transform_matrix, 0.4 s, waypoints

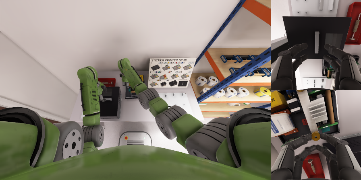R 574 79 112, 0 0 -100, -98 20 0, 19, tips 18 -17 146, 18 18 146, -18 6 145, -18 -6 145. L 409 253 202, 0 0 -100, 100 0 0, 46, tips 18 31 147, 18 -31 147, -18 -31 146, -18 31 147. Base. Head 0 60. Camera 100 1 827, 50 0 -87, 0 -100 0
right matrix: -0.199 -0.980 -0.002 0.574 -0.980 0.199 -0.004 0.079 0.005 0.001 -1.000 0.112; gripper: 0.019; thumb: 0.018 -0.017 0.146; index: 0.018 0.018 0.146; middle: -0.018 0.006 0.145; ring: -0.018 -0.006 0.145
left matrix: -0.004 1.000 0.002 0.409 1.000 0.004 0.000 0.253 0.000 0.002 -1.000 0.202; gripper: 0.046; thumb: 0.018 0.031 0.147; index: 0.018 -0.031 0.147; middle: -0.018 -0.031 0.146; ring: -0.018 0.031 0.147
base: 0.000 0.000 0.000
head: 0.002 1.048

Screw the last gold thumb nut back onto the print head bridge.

right matrix: -0.431 -0.902 -0.001 0.578 -0.902 0.431 -0.006 0.077 0.006 -0.001 -1.000 0.112; gripper: 0.005; thumb: 0.018 -0.008 0.142; index: 0.018 0.005 0.141; middle: -0.018 -0.006 0.140; ring: -0.018 0.006 0.140
left matrix: -0.004 1.000 0.002 0.409 1.000 0.004 0.001 0.253 0.001 0.002 -1.000 0.202; thumb: 0.018 0.030 0.147; index: 0.018 -0.031 0.146; middle: -0.018 -0.032 0.146; ring: -0.018 0.032 0.147
